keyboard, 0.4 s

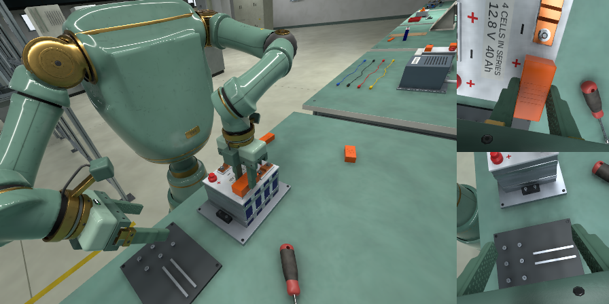R -206 308 247, 41 79 46, 75 0 -67, 90. L -10 355 383, 0 100 0, 73 0 -68, 32. Base. Camera 504, -9 57 82, 99 15 0

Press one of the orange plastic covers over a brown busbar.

L> f2 x10
